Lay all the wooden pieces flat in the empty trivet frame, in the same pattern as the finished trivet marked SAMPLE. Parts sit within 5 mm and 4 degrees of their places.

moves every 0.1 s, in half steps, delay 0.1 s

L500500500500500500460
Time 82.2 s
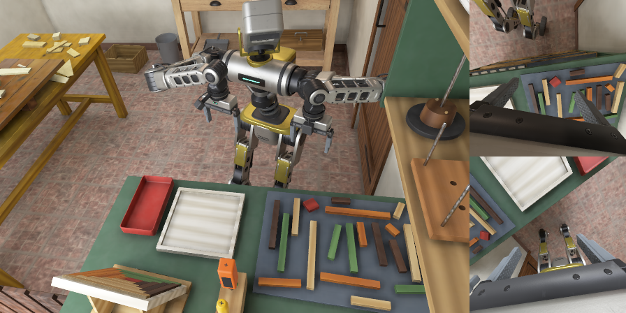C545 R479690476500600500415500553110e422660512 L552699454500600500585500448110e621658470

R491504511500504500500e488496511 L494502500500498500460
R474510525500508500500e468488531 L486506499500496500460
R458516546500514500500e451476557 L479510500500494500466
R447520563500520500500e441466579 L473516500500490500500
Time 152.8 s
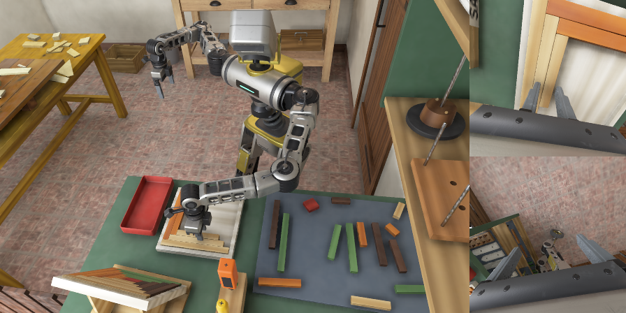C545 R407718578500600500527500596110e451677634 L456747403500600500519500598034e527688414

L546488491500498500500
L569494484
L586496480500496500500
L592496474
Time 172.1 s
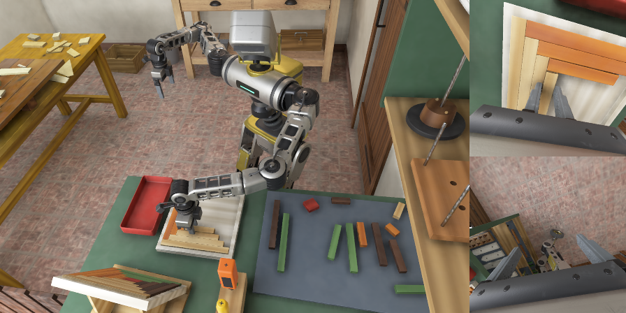C545 R407718578500600500527500596110e451677634 L447751410501600500518500598030e518691419

hold
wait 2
L499496501
L499488501
L500476500
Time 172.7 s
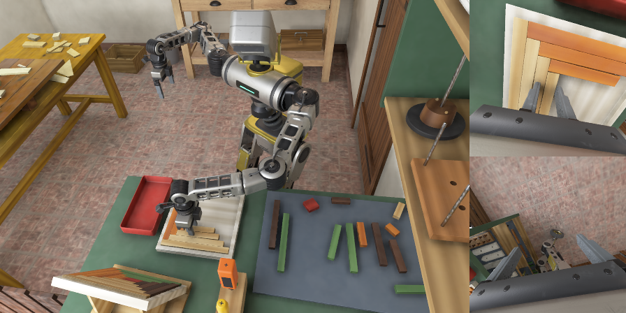C545 R407718578500600500527500596110e451677634 L446751410501600500518500598030e518690418

L507472499501500501505
L524480497500492500500
L549488494500484500500
L574494493500476500497
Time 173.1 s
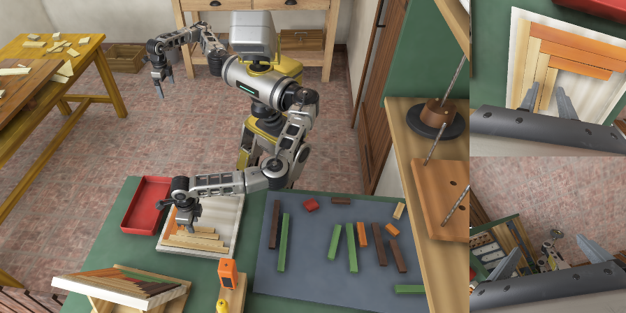C545 R407718578500600500527500596110e451677634 L450746409500600500514500599035e524689415

L594496491500470500500
L599496495501468499500e599492476
L601498496501468499500
L599498495500468500500
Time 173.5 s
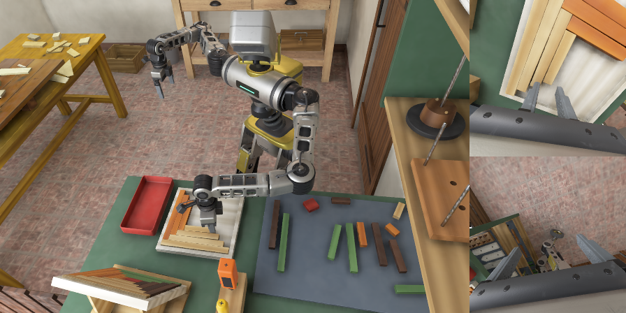C545 R407718578500600500527500596110e451677634 L471745408500600500492500600032e546688410

L598498493500468500500
L595498493501468499500
L597500494501466499500
L600502492501466499500
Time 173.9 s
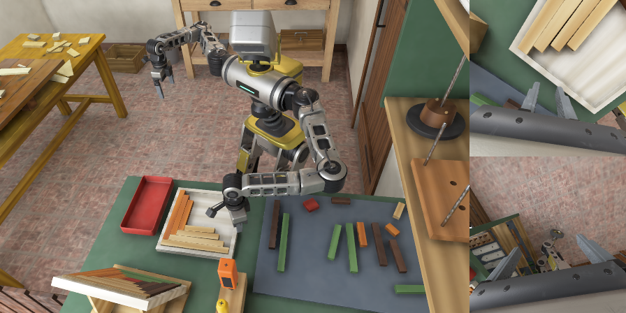C545 R407718578500600500527500596110e451677634 L492744407500600500467500594032e567686411

L604502491501468499500
L602502492500468500500
L599500495500468500500
L598498496501468499500
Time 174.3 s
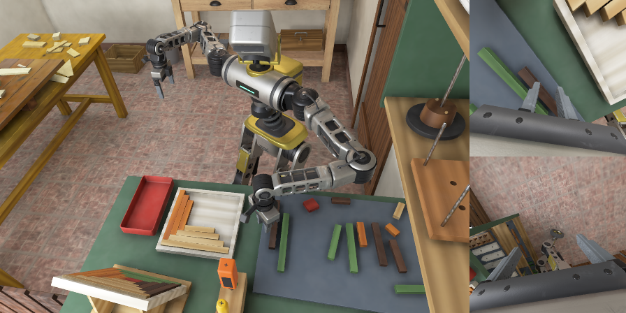C545 R407718578500600500527500596110e451677634 L515745405499600500444500583032e589683419

L598498496501468499500
L601498493500468500500
L604498491499468499500
L601498488501468499500e561478563
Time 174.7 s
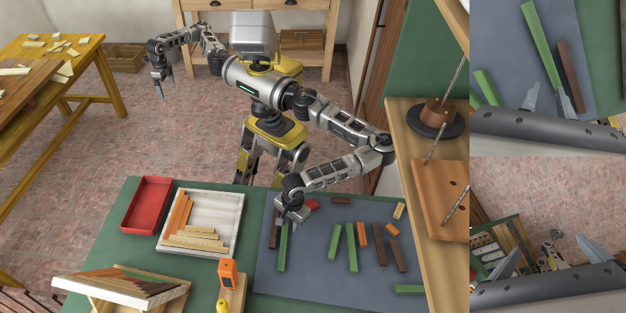C545 R407718578500600500527500596110e451677634 L538744404499600500425500567032e606676432

L599498487500468500500e551482564
L600500489500468500500e548480567
L604502493500468500500e540480566
L604504496501468499500
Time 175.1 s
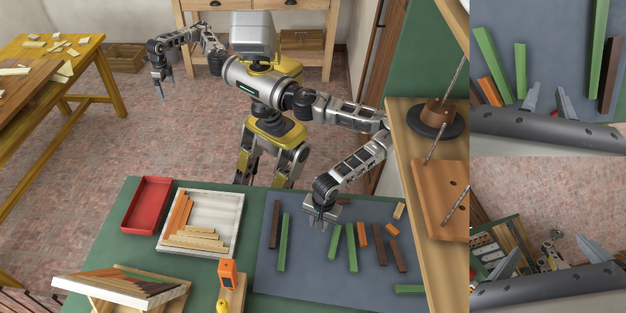C545 R407718578500600500527500596110e451677634 L560744401499600500411499546032e616672447

L602504498500468497500
L602506495499468499500
L598510493500470500500
L578516495500476500500e510500529
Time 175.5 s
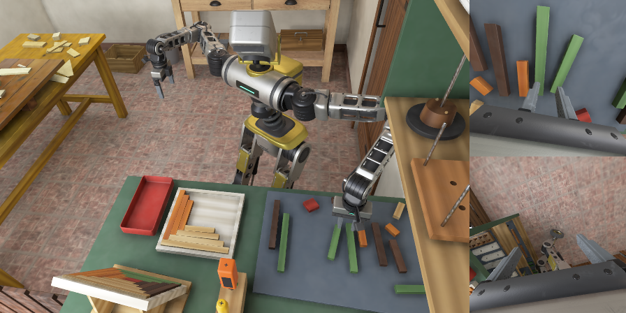C545 R407718578500600500527500596110e451677634 L583745400500600500403500523032e621668459

L550518496499484499500
L524520497499492499500
L507522499
L501514499
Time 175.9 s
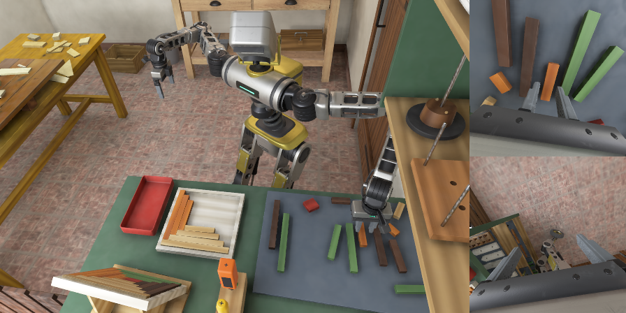C545 R407718578500600500527500596110e451678634 L593750400500600500401500512032e622669460

L500504500
hold
hold
L496506498
L492512497503498500500
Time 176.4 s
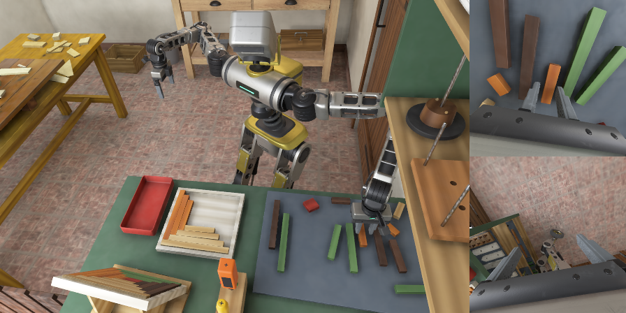C545 R407718578500600500527500596110e451678634 L593751399500600499401500512032e622669460

L493516498
L497518500500500500500
L500512500
hold
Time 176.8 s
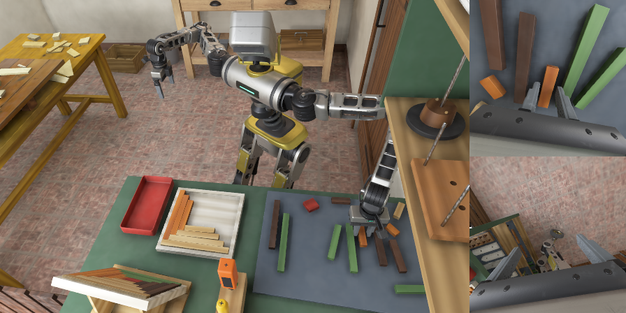C545 R407718578500600500527500596110e451678634 L592754399500600501401500512032e621670458

hold
L501498499
L503496500500500500480
hold
L500498500
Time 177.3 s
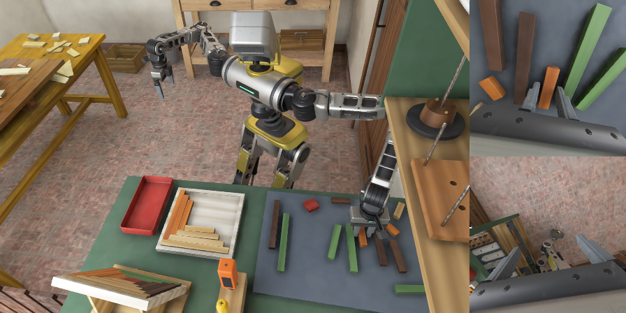C545 R407718578500600500527500596110e451678634 L592754399500600500401500512032e621669458

hold
hold
hold
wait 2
L500494500
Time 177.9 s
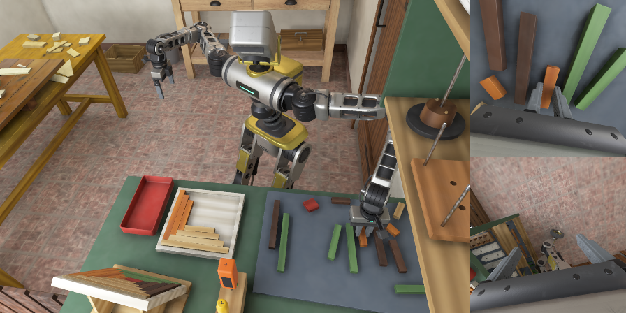C545 R407718578500600500527500596110e451678634 L592754399500600500401500512021e621669458

L499488501
L499476501
L496466501
L478468506e502502506
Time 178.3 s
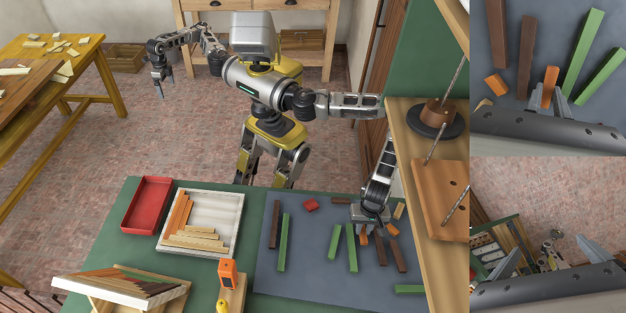C545 R407718578500600500527500596110e451678634 L591749399500600500401500512021e621668459

L457474509
L430482511500502500500
L411488515
L404492516
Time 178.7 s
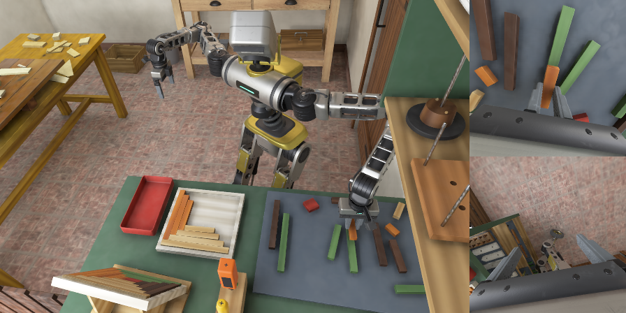C545 R407718578500600500527500596110e451677634 L577744402500600500401500512021e620669456

L405494517500502500500
L408498520
L408500523
L405500520
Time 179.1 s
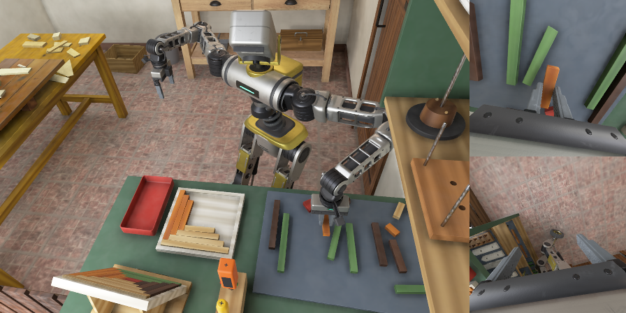C545 R407718578500600500527500596110e451677634 L556744406501600500401501513021e615672444

L404500518501502501500
L407500516
L410498513500502500500
L410498513
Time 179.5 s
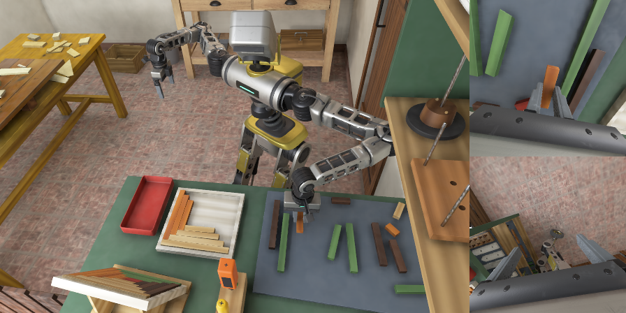C545 R407718578500600500527500596110e451677634 L535743410501600501401501515021e603678430

L407500513
L406502514499502501500e422522446
L407504516e416516451
L407502516
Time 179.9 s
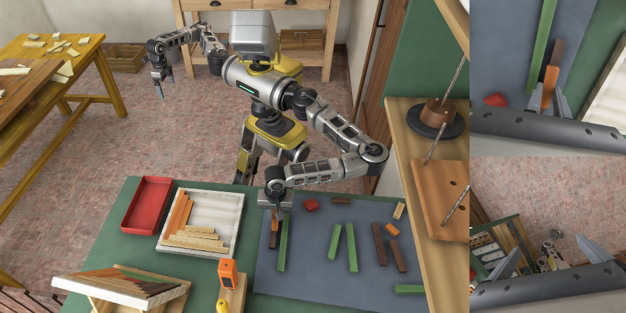C545 R407718578500600500527500596110e451676634 L514744413501600500401501516021e586683418

L407498516501502501500
L405496517
L405498517
L405500517500502500500
